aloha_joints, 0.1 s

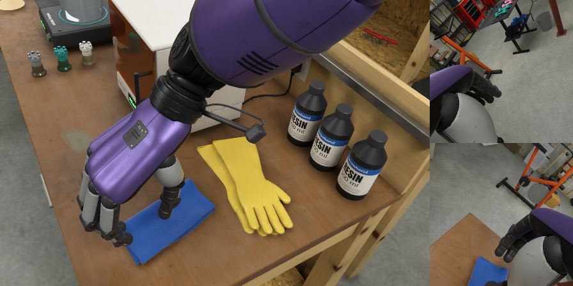R joints -23 144 -31 95 -151 -49 -115, 619 -736 964, -4 -5 -100, 64 76 -7, 60, tips 26 39 217, 37 125 219, 7 125 219, -22 126 213, -48 130 191. L joints 91 16 -75 102 52 -99 78, 768 -15 1038, 0 0 -100, -100 0 0, 168, tips 26 19 216, 37 -182 218, 7 -183 219, -22 -184 213, -49 -181 180. Torso joints 410. Camera 432 -368 1582, 13 -70 -70, -96 -26 8
[1.586, 0.272, -1.310, 1.775, 0.901, -1.723, 1.360, 1.00, 0.026, 0.019, 0.216, 0.037, -0.182, 0.218, 0.007, -0.183, 0.219, -0.022, -0.184, 0.213, -0.049, -0.181, 0.180, -0.402, 2.521, -0.538, 1.655, -2.636, -0.849, -2.000, 0.36, 0.026, 0.039, 0.217, 0.037, 0.125, 0.219, 0.007, 0.125, 0.219, -0.022, 0.126, 0.213, -0.048, 0.130, 0.191, 0.410]

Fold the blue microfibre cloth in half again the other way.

[1.587, 0.271, -1.309, 1.772, 0.905, -1.725, 1.357, 1.00, 0.026, 0.019, 0.216, 0.037, -0.182, 0.218, 0.007, -0.183, 0.219, -0.022, -0.184, 0.213, -0.049, -0.181, 0.180, -0.445, 2.513, -0.498, 1.592, -2.668, -0.907, -2.021, 0.36, 0.027, 0.038, 0.217, 0.037, 0.126, 0.219, 0.007, 0.125, 0.219, -0.022, 0.127, 0.213, -0.048, 0.129, 0.191, 0.410]
